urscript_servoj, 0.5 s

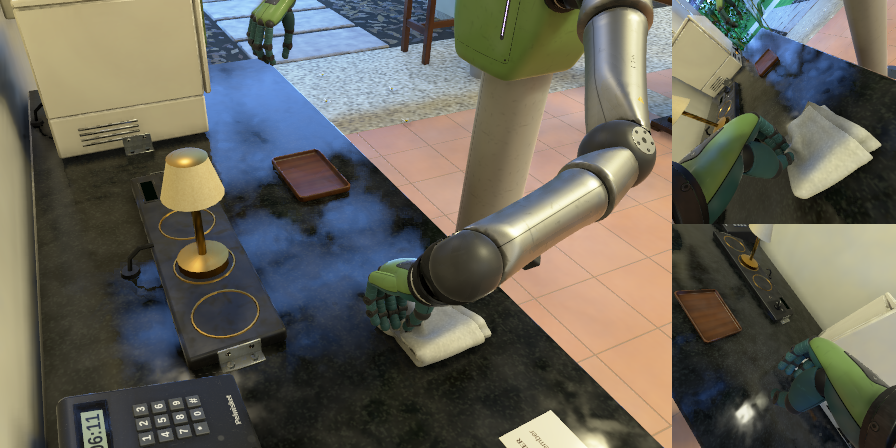R joints 68 72 -68 126 67 -63 31, 472 -243 170, -1 0 -100, 90 43 -1, 31, tips 15 24 124, 21 69 125, 4 70 125, -12 69 121, -28 72 109. L joints 49 48 -29 47 90 -100 -105, 549 468 37, 5 -4 -100, 5 100 -4, 0, tips 18 -42 123, 17 -60 126, 4 -52 125, -13 -51 122, -28 -53 110. Camera 869 924 600, -34 -73 -59, -91 42 1
servoj([1.1818, 1.2484, -1.1782, 2.2001, 1.1719, -1.0981, 0.5409]) # right
rq_move(173) # right
set_thumb([0.015, 0.024, 0.124]) # right
set_index([0.021, 0.069, 0.125]) # right
set_middle([0.004, 0.070, 0.125]) # right
set_ring([-0.012, 0.069, 0.121]) # right
set_little([-0.028, 0.072, 0.109]) # right
servoj([0.8595, 0.8311, -0.5044, 0.8231, 1.5782, -1.7443, -1.8364]) # left
rq_move(255) # left
set_thumb([0.018, -0.042, 0.123]) # left
set_index([0.017, -0.060, 0.126]) # left
set_middle([0.004, -0.052, 0.125]) # left
set_ring([-0.013, -0.051, 0.122]) # left
set_little([-0.028, -0.053, 0.110]) # left

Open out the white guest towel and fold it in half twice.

rq_move(172) # right
set_thumb([0.014, 0.023, 0.124]) # right
set_little([-0.027, 0.072, 0.109]) # right
servoj([0.8309, 0.8407, -0.4919, 0.8888, 1.5912, -1.7365, -1.7911]) # left
rq_move(130) # left
set_thumb([0.015, -0.015, 0.125]) # left
set_index([0.021, -0.078, 0.126]) # left
set_middle([0.004, -0.077, 0.125]) # left
set_ring([-0.012, -0.076, 0.121]) # left
set_little([-0.027, -0.079, 0.109]) # left
